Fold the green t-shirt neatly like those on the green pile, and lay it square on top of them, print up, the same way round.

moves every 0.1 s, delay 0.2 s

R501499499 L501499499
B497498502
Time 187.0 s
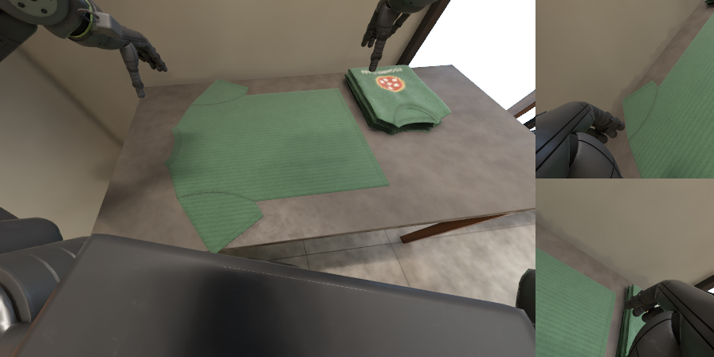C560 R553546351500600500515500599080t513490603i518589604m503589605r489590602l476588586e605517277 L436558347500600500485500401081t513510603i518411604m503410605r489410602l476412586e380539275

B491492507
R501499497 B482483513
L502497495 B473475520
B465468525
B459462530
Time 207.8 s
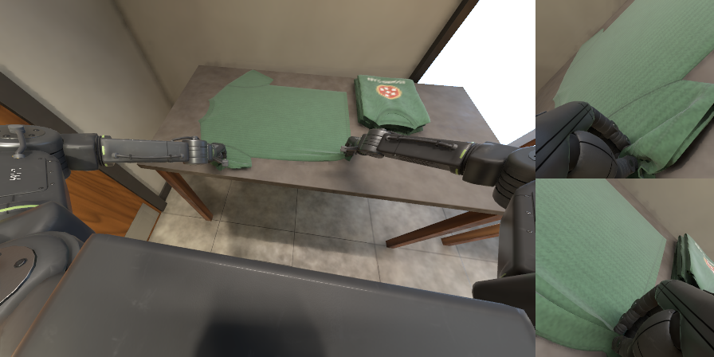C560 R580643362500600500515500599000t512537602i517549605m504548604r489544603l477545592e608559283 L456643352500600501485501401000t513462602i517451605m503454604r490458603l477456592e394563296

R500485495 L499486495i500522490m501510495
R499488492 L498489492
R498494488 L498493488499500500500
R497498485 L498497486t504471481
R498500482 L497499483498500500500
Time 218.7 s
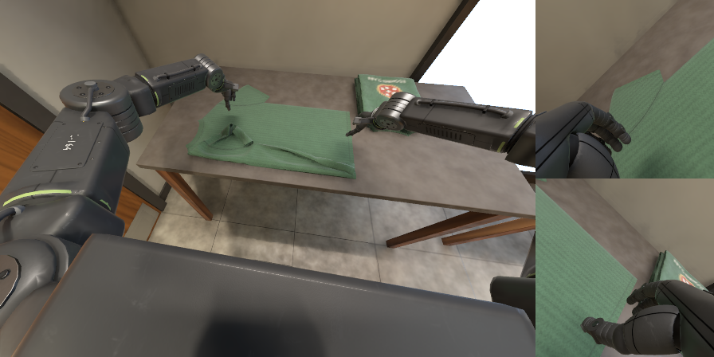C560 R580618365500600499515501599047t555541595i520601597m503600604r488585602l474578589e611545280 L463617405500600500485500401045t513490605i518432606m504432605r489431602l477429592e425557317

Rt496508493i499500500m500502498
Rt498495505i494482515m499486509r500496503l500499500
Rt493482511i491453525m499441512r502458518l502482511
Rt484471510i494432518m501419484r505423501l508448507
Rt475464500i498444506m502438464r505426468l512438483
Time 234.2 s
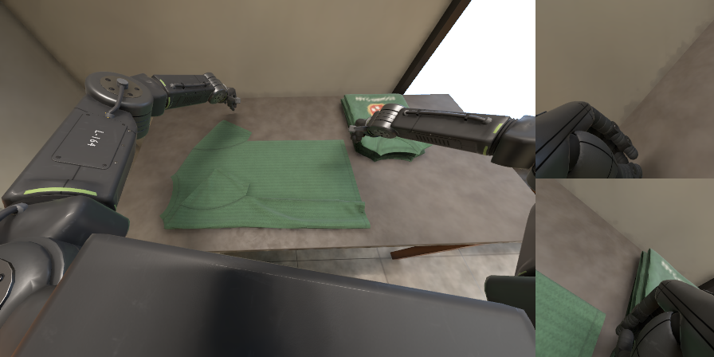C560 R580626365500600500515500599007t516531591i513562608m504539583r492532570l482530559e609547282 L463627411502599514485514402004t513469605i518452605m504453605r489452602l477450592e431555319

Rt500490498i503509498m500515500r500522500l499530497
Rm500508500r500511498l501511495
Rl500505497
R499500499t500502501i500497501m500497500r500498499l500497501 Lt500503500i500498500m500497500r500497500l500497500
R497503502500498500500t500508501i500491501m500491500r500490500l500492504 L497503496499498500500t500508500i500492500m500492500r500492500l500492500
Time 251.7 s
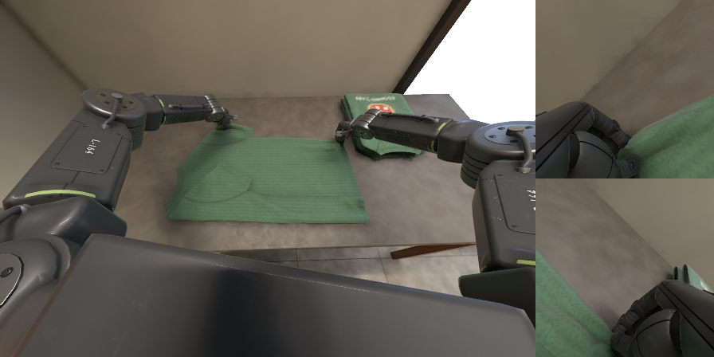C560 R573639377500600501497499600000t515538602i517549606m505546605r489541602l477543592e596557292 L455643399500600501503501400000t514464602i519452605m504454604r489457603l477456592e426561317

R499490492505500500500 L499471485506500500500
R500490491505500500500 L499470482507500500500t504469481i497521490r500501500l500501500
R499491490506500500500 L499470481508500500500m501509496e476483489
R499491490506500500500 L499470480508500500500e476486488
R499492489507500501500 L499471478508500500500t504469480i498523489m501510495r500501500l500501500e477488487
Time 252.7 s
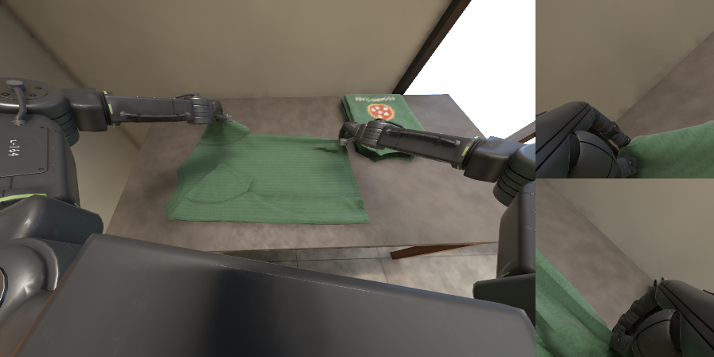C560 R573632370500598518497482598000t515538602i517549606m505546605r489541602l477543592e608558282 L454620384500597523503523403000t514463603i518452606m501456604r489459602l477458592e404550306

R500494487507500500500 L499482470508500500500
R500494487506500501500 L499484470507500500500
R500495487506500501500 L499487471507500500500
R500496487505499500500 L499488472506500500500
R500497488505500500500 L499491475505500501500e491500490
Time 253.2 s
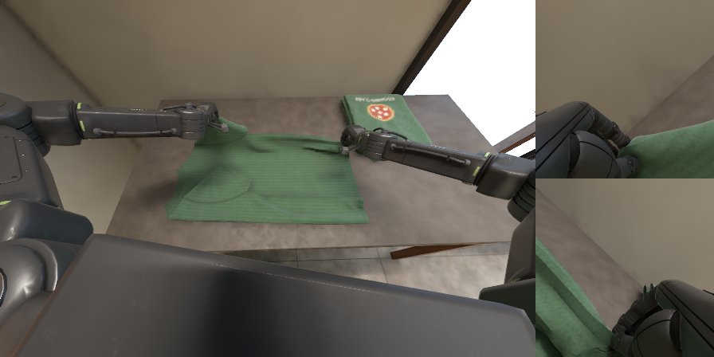C560 R573630365499596528498472596000t515538602i517549606m505546605r489541602l477543592e613561276 L454611372500593536503536407000t514463602i518452606m501456604r489460602l477458592e395550298

R500498490504500500500 L500494478504500501500e492499492
R500499493t503529481r500499500 L500497485503500500500e496499496
hold
hold
hold
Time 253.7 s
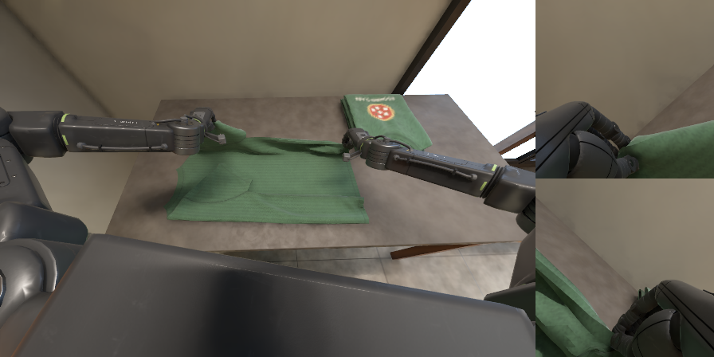C560 R573628362499594534497466594000t515539602i517549606m505546605r489541602l477543592e617563271 L454608363499591542503542409000t514463602i518452606m501456604r489460602l477458592e390549294

hold
hold
L500499499
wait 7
R501499500 L501499501 B499500501
R502499501 L502499503500501500500 B497499502
R503499502500501500500 L503499505 B495498504
R504499502 L504499507 B494498505
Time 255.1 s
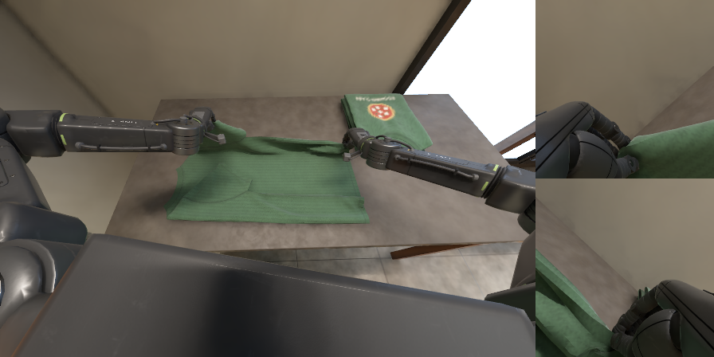C560 R573628362499594534497466594000t515539602i517549606m505546605r489540602l477543592e617563270 L454607363499591542503542409000t514463602i518452606m501456604r489460602l477458592e390549293

R505499503501502500500 L505499509500501500500 B493497506
R506499505 L506499512500502500500 B491497507
R508500506500502500500 L508499514500502500500 B490496508
R509499507500502500500 L509499515501503500500 B488496509
R509499507500502500500 L510499517 B487495510
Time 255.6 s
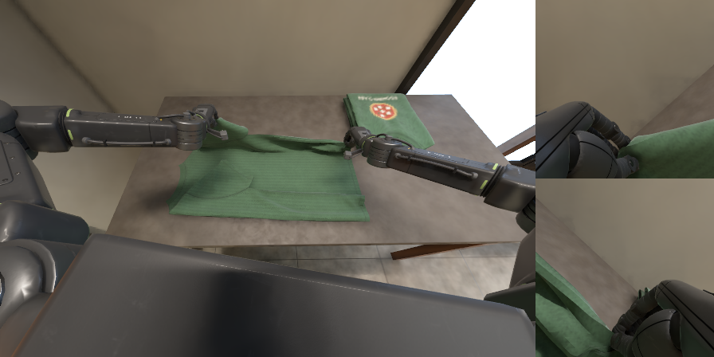C560 R575628363500594534499466594000t515539602i517549606m505546605r489540602l477543592e616563271 L455607367500591542501542409000t514463602i518452606m501456604r489460602l477458592e392549296

R510499508500503500500 L510499519501503500500 B486495511
R510499508500503500500 L511498520500503500500 B486495511
R511499510500503500500 L512499521500503500500e515497514 B485495512
R511499510501503500500 L513499521500503500500e517497515 B485495513
R512499509501503500500e495497507 L513499521e518498515 B485494513
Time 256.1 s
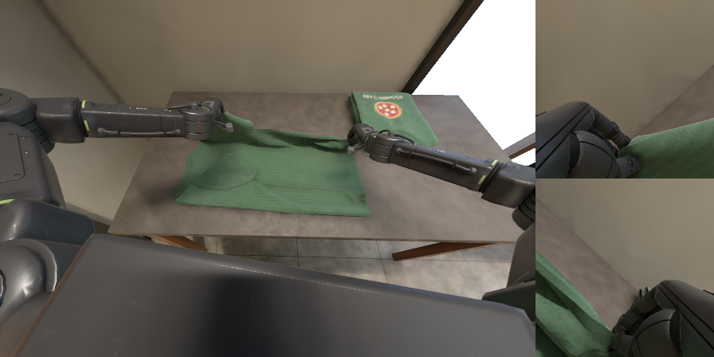C560 R579628367501594534503466594000t515539602i517549606m505546605r489540602l477543592e615563272 L460607376501591542497542409000t514463602i518452606m501456604r489460602l477458592e397549301

R512499509500503499500e495497507 L513498522501503500500e518499514 B484494513
R513499509500503499500e495497508 L514498522501503500500 B484494513
R512499509500503500500 L514499521501503500500 B484494512
R512499509500503500500 L514499521500503500500 B484494512
R513499509500503500500 L514499521500503500500 B485495512
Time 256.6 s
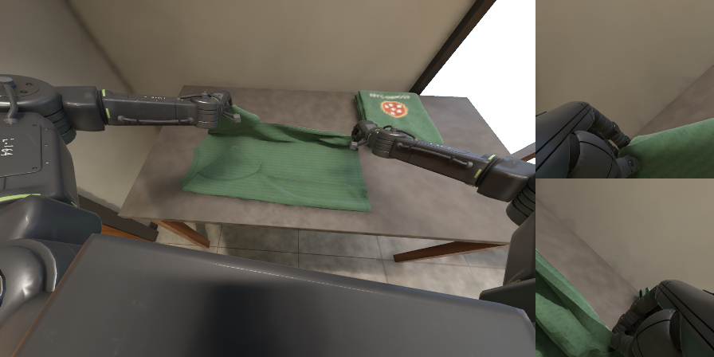C560 R584629372503594534507466594000t515539602i517549606m505546605r489540602l477543592e614562275 L465608386503591542493542410000t514463602i518452606m501456604r489460602l477458592e404548307

R512499508500503500500 L513499519500503500500 B486495512
R510499508501503500500 L512499518 B487495511
R509499507501503500500 L512499517501502500500 B487495510
R509499506 L511499515501503499500e517499509 B488496509
R509499505500502499500 L510499513e516499508 B489496509
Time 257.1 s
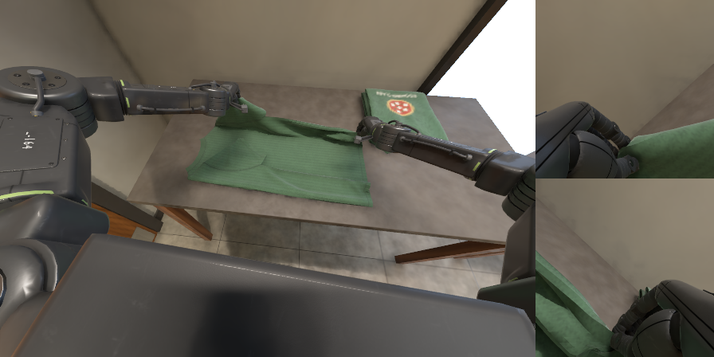C560 R590628376504594534511466593000t515539602i517549606m505546605r489540602l477543592e612562277 L472607395505591542489542410000t514463602i518452606m501456604r489460602l477458592e412549312

R508499504500502499500 L508498511500502500500 B491497508
R506499504500502500500 L507499510 B492497506
R505499503 L506499509500501500500 B494498505
R503499502500501500500 L505499506 B495498504
R502499501 L503499504 B497499503
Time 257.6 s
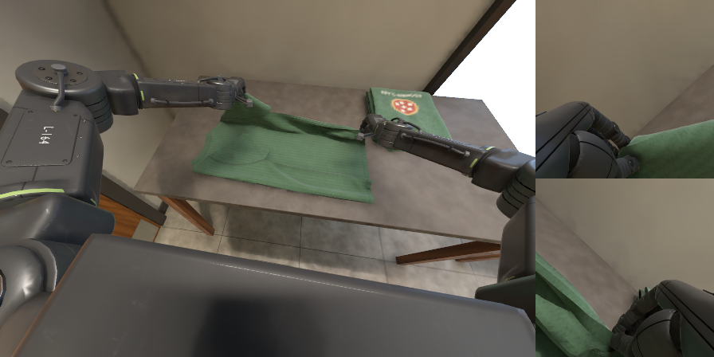C560 R594628379505594534514466593000t515539602i517549606m505546605r489540602l477543592e611562278 L476607402506591541487542410000t514463602i518452606m501456604r489460602l477458592e418548315

hold
hold
R500499500
R500499499
hold
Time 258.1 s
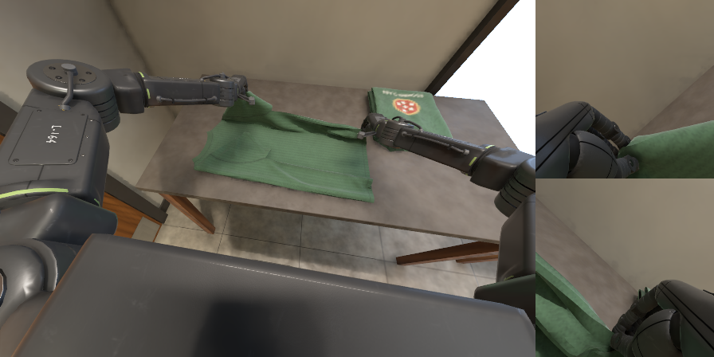C560 R595628380506594534515466593000t515539602i517549606m505546605r489540602l477543592e610562279 L478607404507591542486542410000t514463602i518452606m501456604r489460602l477458592e420548316

hold
hold
hold
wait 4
R499498496502500500500 L498500492502500500500
R499498492503499500500 L497501485503500500500
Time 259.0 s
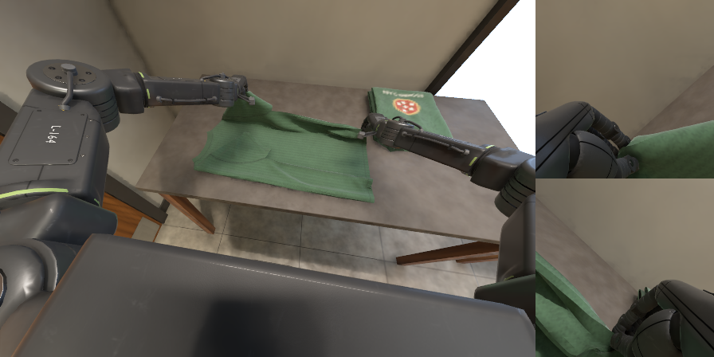C560 R595628380506594534515466593000t515539602i517549606m505546605r489540602l477543592e611562278 L478607404507591542486542410000t514463602i518452606m501456604r489460602l477458592e420548316

R498498489505499500500 L495503477505500499500
R497498487506500499500 L494504473506500499500
R497498486506500499500 L495506471507500499500
R497498485507500499500 L495508470507500499500e483512490
R497499485507500499500l500499500 L494510469507500498500e484513490
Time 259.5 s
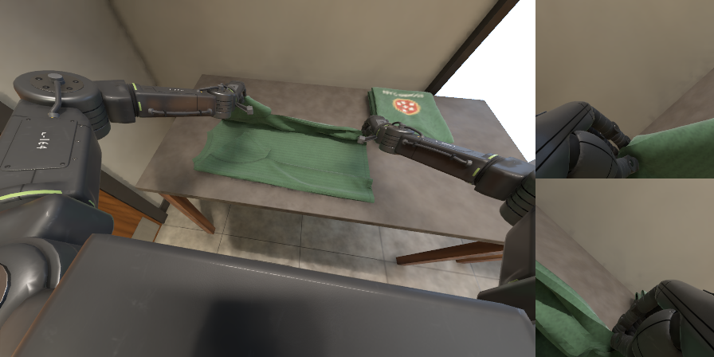C560 R594627377506592539514460591000t515539602i517549606m505546605r489540602l477543592e613564275 L476608396507588547486548413000t514463602i518452606m501456604r489460602l477458592e415551313

R497500485508500499500 L493512468508500498500e484514489
R497501486508500499500 L493515469508500498500
R497501486509500499500 L493518470509501499500
R498503487509500499500 L494519472509501499500
R498505487508500499500 L493520474509500499500
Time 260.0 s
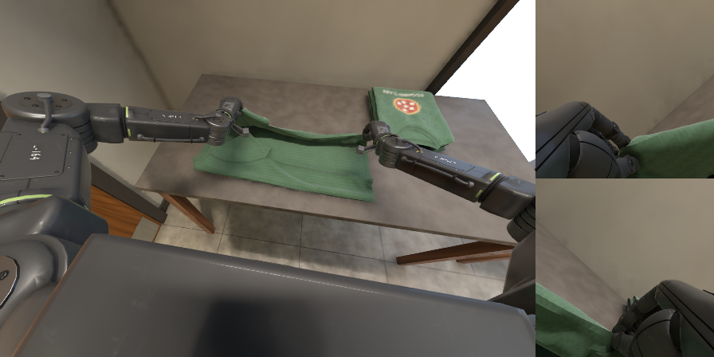C560 R593627371508587549513450586000t515539602i517549606m505546605r489540602l477542592e617568268 L474613383509582557488558419000t514462602i518452606m501456604r489460602l477458592e407556308

R498507488508500499500 L494520476508500498500
R498507489508500499500 L494522479508500498500
R499508491508500499500 L496522482508500498500e503518496
R499508493508500498500i499476488 L497523485508500499500
R499508494507500499500 L498522488507500499500
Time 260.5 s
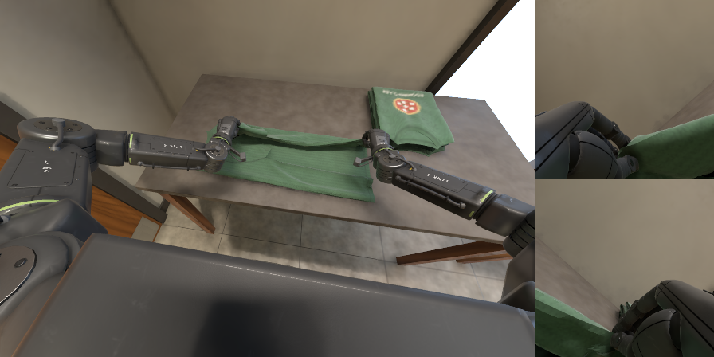C560 R593629366509580560513440579000t515539602i517549606m505546605r489540602l477542592e618574262 L471621373511573567489568428000t514462602i518452606m501456604r489460602l477458592e403566303

R499508496506500499500m499489494 L498521491506500499500
R499507497506500499500 L498517494506500499500
R499506498505500499500 L499515496505500499500
Rt503525483 L499509497
Rm501495498
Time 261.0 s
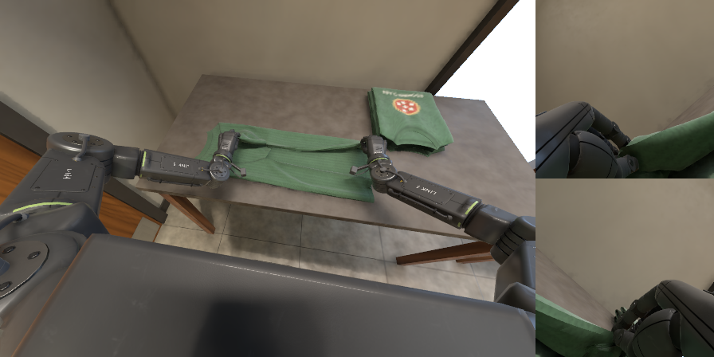C560 R592633365510573567511432572000t515543600i518549606m503541603r489540602l477542592e616580260 L470631369512566574490575435000t514462602i518451606m501456604r489460602l477458592e405574302

Ri498475488 L500500499
Rr500499500l500499500
Rt503524483
hold
R499499499i498474488m501496498r500499500
Rt503525483
R499499498l500499500 L499499498
R499500496t503526482i498474487m501495497 L499500497e497505496
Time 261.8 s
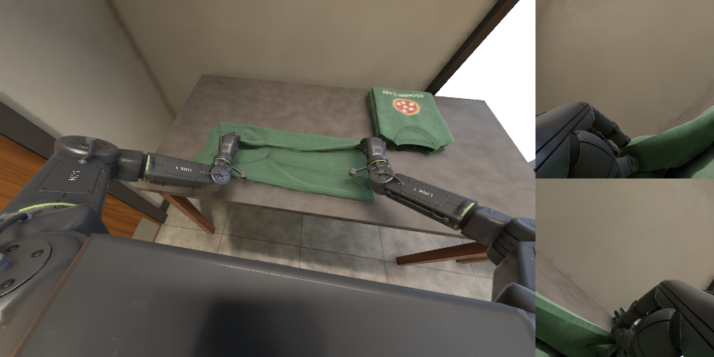C560 R592634365511572568511431571000t515544601i518548606m503538602r489539602l477541592e616581260 L470633369512564576490576436000t514462602i518451606m501456604r489460602l477458592e406576302

R499500493 L498500495e496507493
R499500491 L498501494e495508492
R499500490 L498500493
R499501489 L498501493
R499500490 L498501494
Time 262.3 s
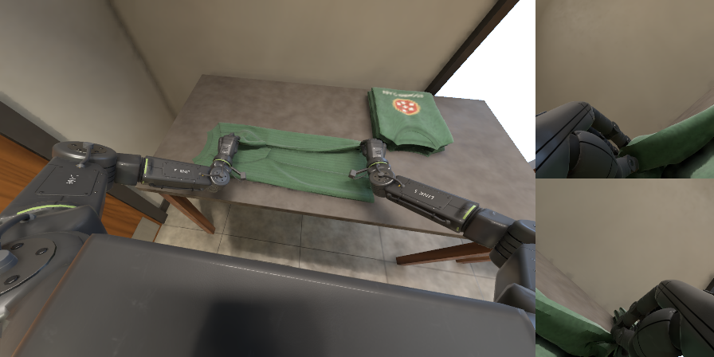C560 R592634363511572569511431571000t515544601i518548607m503538602r489539602l477540592e616581259 L470633368512565575490576436000t514462602i518451606m501456604r489460602l477458592e405578300

R500501492 L498501494
R500500494
R499500496 L499500497
hold
hold
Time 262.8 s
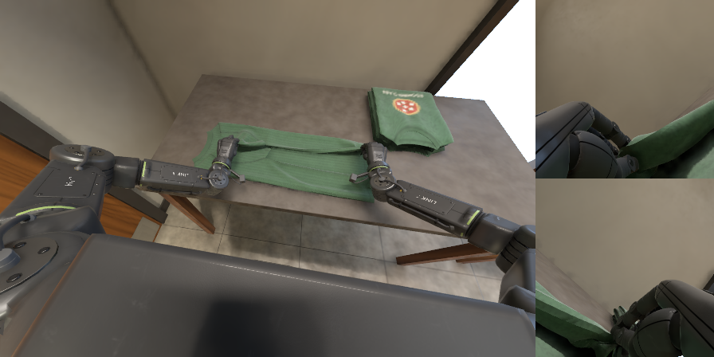C560 R592634359511572569511430571000t515544601i518548607m503538602r489539602l477540592e618581257 L469634366512564576490576436000t514462602i518451606m501456604r489460602l477458592e404579299

hold
hold
hold
R500499500
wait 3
L498500496
L498500492e496504494
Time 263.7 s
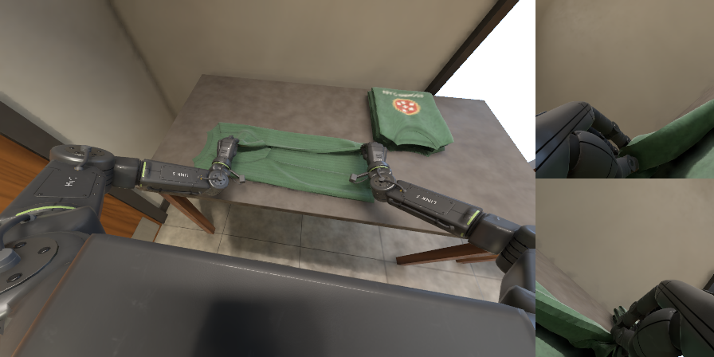C560 R592634360511572569511431571000t515544601i518548607m503538602r489539602l477540592e618581257 L469634366512564576490576436000t514462602i518451606m501456604r489460602l477458592e404579299

L497501489e494506491
L497500488e494506490
L496500488e494506491
L497501489e495505492
L498500493
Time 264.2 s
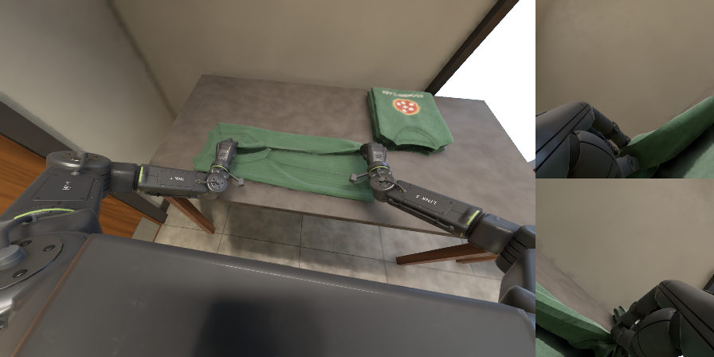C560 R592635360511572569511430571000t515544601i518548607m503538602r489539602l477540592e618581257 L468634362512565575490576436000t514462602i518451606m501456604r489460602l477458592e402580296

hold
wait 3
Ri498476489 Lt504470481
Rt502521486i498478490m501499499r500502500l499503500 Lt503475485i499520491m502507497r500497501l499498500
R500498498t499501498i499495498m500510502r499510501l498511501 L500498498t501494497i500505497m501496500r500492501l498492501e498503496
Rt498478503i500511499m500520502r498523502l499519501 L500498497t499516502i500490499m501487501r498478502l500482501e497505494
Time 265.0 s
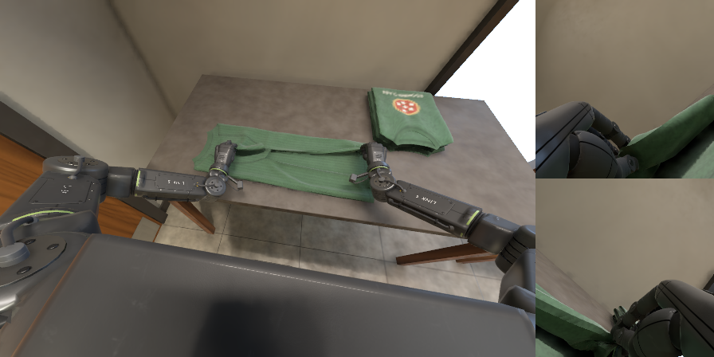C560 R592634360511572569511431571000t515544601i518548607m503538602r489539602l477540592e618581257 L468634360512564576490576436000t514462602i518451606m501456604r489460602l477458592e401581294

R499498498t497472504i500515499m499524503r500518500l501520500 L499498496t499522502i501486499m501483500r500480500l501480500e497505494
R499498498t497471502i500515498m500521502l501512499 L499498496t499524502i500485500m502485501e498503496
R499497497t499486500i500507499m500509500r502506498l501506499 L499497496t500512500i500493500m501493500
R499497493499500500500t500496500m500502500l501504499 L499496492499500500500t500503500r501498499
R498496488498500500500t500501500 L498494488497500501500
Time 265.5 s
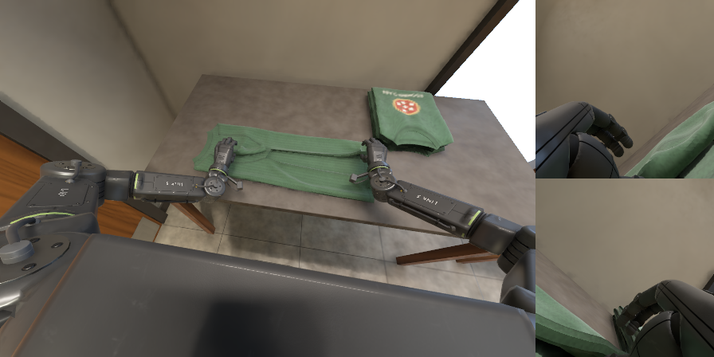C560 R592634359511572569511431571035t512516604i518563605m503563605r489559603l476562592e618580256 L468634359512564575490576436035t513484605i518437605m503437605r489438603l476436592e400583292

R497495485497500501500e507490494 L497494484495500501500
R497494485496500501500 L497493483494500501500
R497494485496500501500 L497494483494500501500
R498494486496500500500 L498494485494500501500
R498492490494500501500 L498492490493500501500
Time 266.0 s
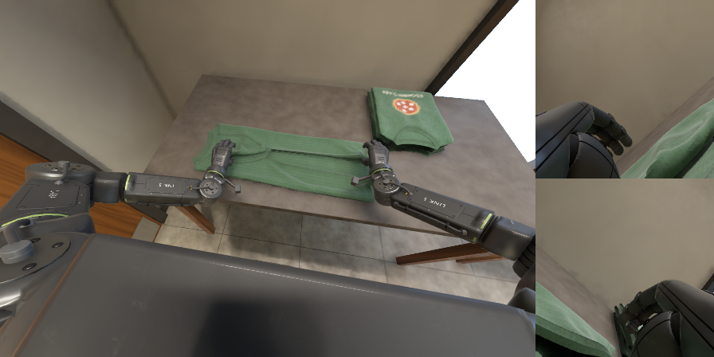C560 R591632354510575566512434574035t513515604i518563605m503563605r490563602l477565592e620577254 L467632354511569571489572432036t513485605i518436605m503437605r490436602l477435592e396581290

R497489495492500501500 L498489496490500502500
R495485498488500502500 L497486500486500502500
R494483498486499502500 L496484502484500503500
R493481499484499503500 L497482502482500503500
R493480499484500503500 L497481502481500503500e494474505
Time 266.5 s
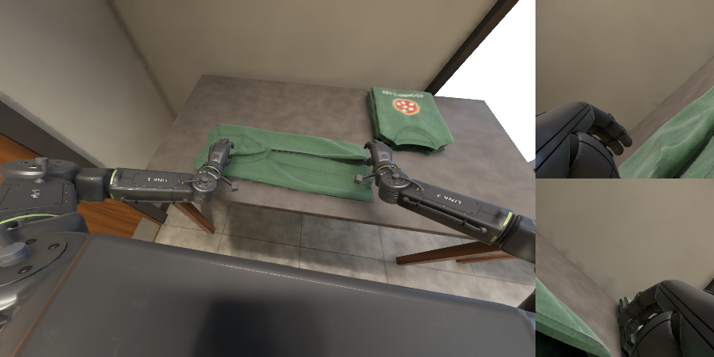C560 R590628351509582556513443581035t513515604i518563605m503563605r490563602l477565592e623573252 L466628351509579560488561422036t513485605i518436605m503437605r490436602l477435592e393576289

R493479499483500503500 L497480502481500503500
R493480499484500502500 L497481502481501503500
R494483499486500502500 L498484501483500502500
R495486499488500502500 L498486500486500502500
R497491499 L498491500491500501500
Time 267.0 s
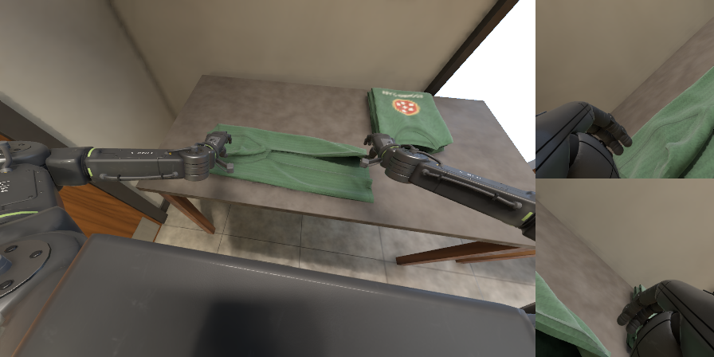C560 R587621350505594534515465593035t513515604i518563605m503563605r490563602l477565592e624564255 L464621351505593535485536408036t513485605i518436605m503437605r490436602l477435592e390566290

R498495499496499501500
hold
L500499499
hold
hold
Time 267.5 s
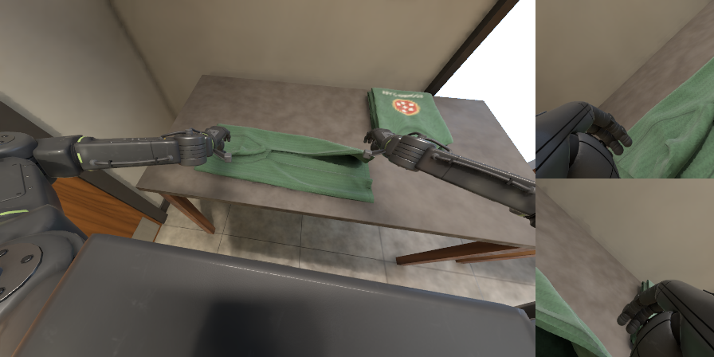C560 R585618350504597526514474596035t513515604i518563605m503563605r490563602l477565592e624561257 L464618351504597525485526405036t513485605i518436605m503437605r490436602l477435592e390562291

hold
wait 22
Rt500503500i500498500m500497500r500498500l500497500
Rt500505500i500496500m500495500r500496500l500495500
Rm500495500r500496500l500495500
Rt500504500i500496500m500495500r500496500l500495500
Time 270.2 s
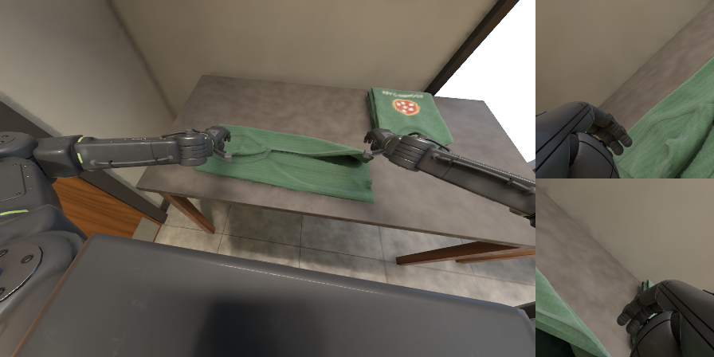C560 R585618350504597526514474595034t513516604i518563605m503563605r490563602l477565592e624561257 L464618351504597525485526405036t513485605i518436605m503437605r490436602l477435592e390562291

Rt500503500i500496500m500495500r500496500l500495500
Rt500503500m500495500r500496500l500495500
Rt500503500i500497500m500495500r500496500l500495500
Rt500504500i500497500m500495500r500496500l500495500
Ri500497500m500495500r500496500l500495500
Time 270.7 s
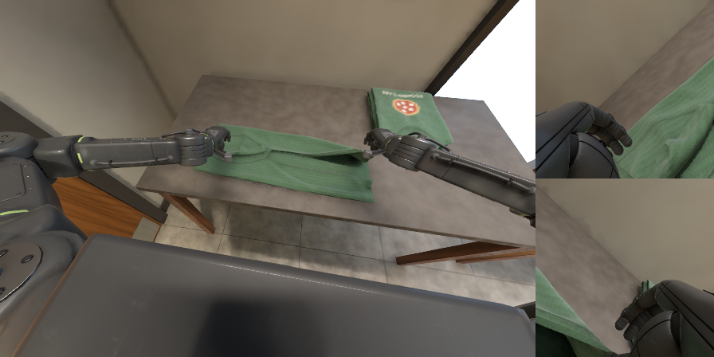C560 R585618350504597526514474595021t513522604i518557605m503554605r490556602l477556592e624561257 L464618351504597525485526405036t513485605i518436605m503437605r490436602l477435592e390562291

Rt500504500i500496500m500495500r500496500l500495500
Rt500504500m500495500r500496500l500495500
Rt499504500i500496500m500495500r500496500l500495500
Rt499504500i500496500m500495500r500496500l501495500
Rt500504500i500496500m500495500r500496500l501495500
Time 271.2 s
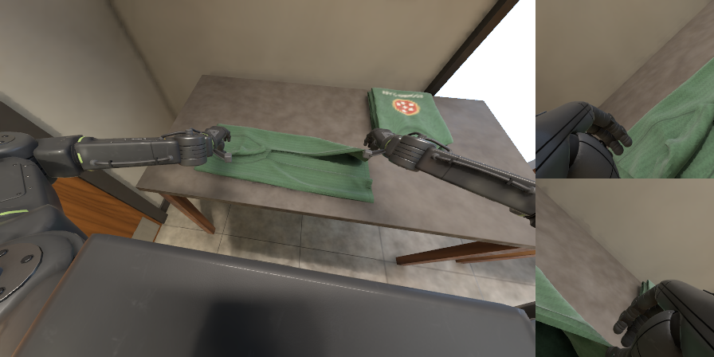C560 R585618350504597526514474595009t513527604i518552605m503547605r490550602l476548592e624561257 L464618351504597525485526405036t513485605i518436605m503437605r490436602l477435592e390562291

Rt500504500i500496500m500495500r500496500l500495500
Rt500505500i500496500m500496500r500495500l500496500
Rt500505500i500496500r500495500
Rt500507500i500495500r500495500
Rt500508499
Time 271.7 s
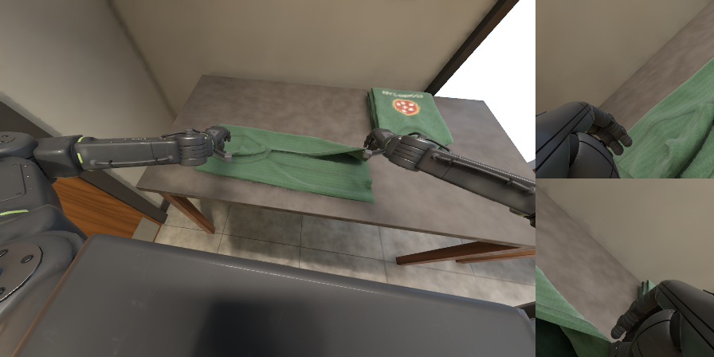C560 R585618350504597526514474595000t513531605i518546605m503541607r490543602l476541592e624561257 L464618351504597525485526405036t513485605i518436605m503437605r490436602l477435592e390562291

Rt500508499i500495499
Rt500508498i499497499m501495498
Rt500514496i499494498m501494497
Rt501518494i499492497m501493496
Rt500519494
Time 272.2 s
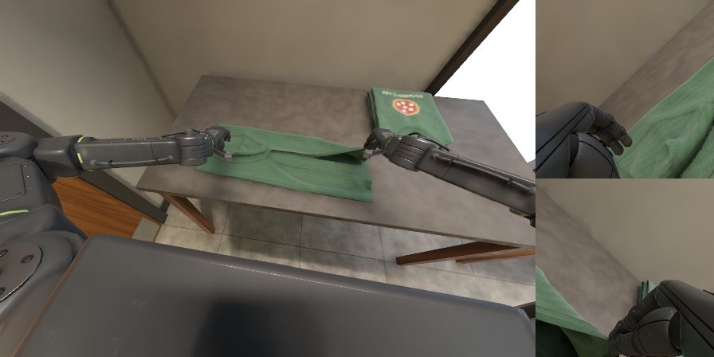C560 R585618350504597526514474595000t513534606i518542605m503541607r490539602l477540592e624561257 L464618351504597525485526405036t513485605i518436605m503437605r490436602l477435592e390562291

hold
Rt500518494
hold
hold
hold
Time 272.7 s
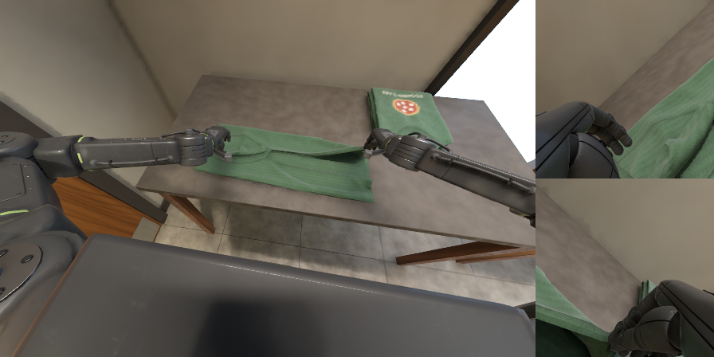C560 R585618350504597526514474595000t513538605i518540605m504537605r490538602l477540592e624561257 L464618351504597525485526405036t513485605i518436605m503437605r490436602l477435592e390562291

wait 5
R501501503
R503503508
R506505513
R507507516
R508508518
R508509519
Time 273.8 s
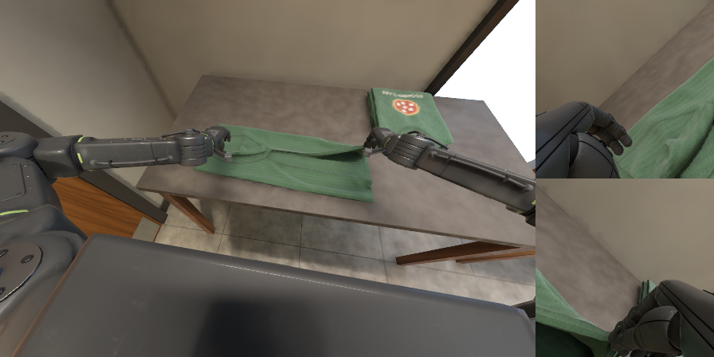C560 R586619352504597526514474596000t512539605i518540605m504537605r490538602l477540592e623561259 L464618351504597525485526405036t513485605i518436605m503437605r490436602l477435592e390562291

R508509521e492502517
R508509521
R508507520
R507506518
R506506515
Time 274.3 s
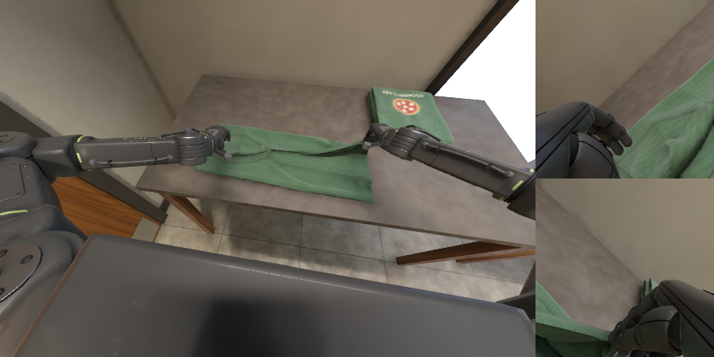C560 R590623361503597525514474596000t512539605i518540605m504537605r490538602l477540592e620562265 L464618351504597526485526405036t513485605i518436605m503437605r490436602l477435592e389562291

R505506512
R503503507
hold
hold
hold
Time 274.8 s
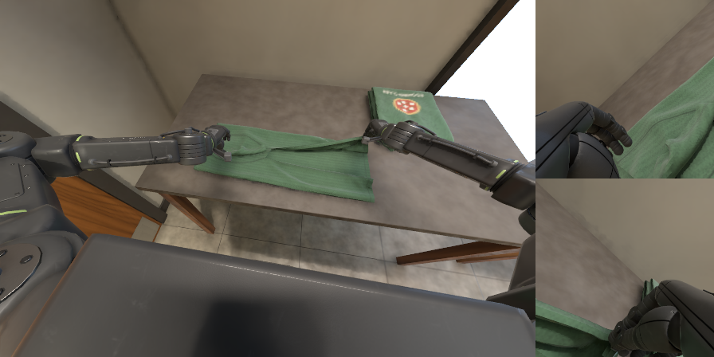C560 R593626368503597525514474596000t512539605i518540605m504537605r490538602l477540592e617563269 L464617351504597525485526405036t513485605i518436605m503437605r490436602l477435592e389562291

hold
R501499503
R501498508
R502496512499500500500
R502495514
R504494516498501500500
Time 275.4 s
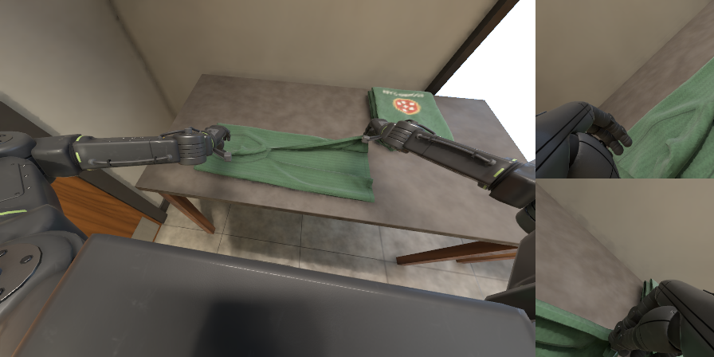C560 R593625370504597526514474595000t512539605i518540605m504537605r490538602l477540592e617563270 L464617351504597525485526405036t513485605i518436605m503437605r490436602l477435592e389562291

R504495517
R505495517498500500500
R504494517
R504494516499500500500
R503495515499500500500e487494516
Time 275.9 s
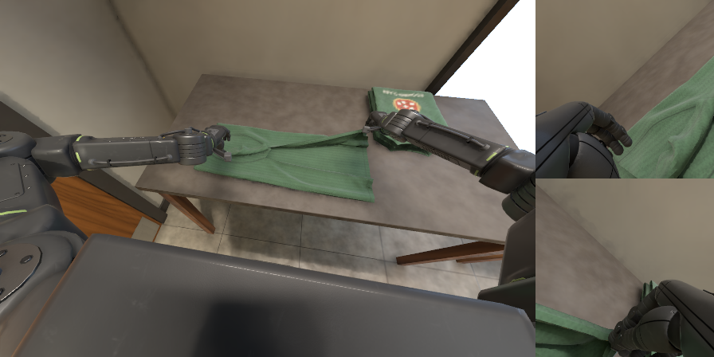C560 R595624377503597523515477596000t512539605i518540605m504537605r490538602l477540592e613562276 L464617351504597525485526405036t513485605i518436605m503437605r490436602l477435592e389562291

R502495514499500500500
R502495511
R501496507
hold
hold
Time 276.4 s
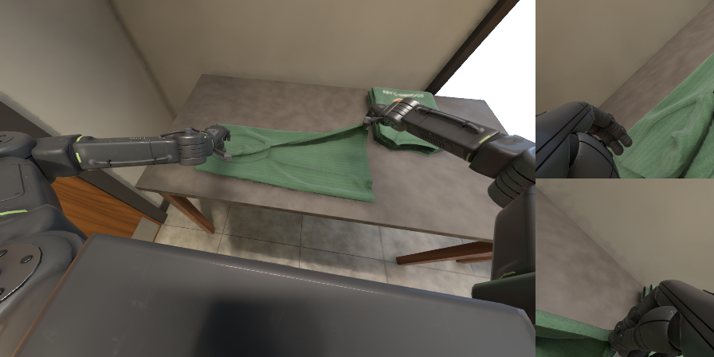C560 R596622384503598521515479597000t512539605i518540605m504537605r490538602l477540592e608560282 L464618351504597525485526405036t513485605i518436605m503437605r490436602l477435592e390562291

hold
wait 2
R500500498
R501501498
hold
hold
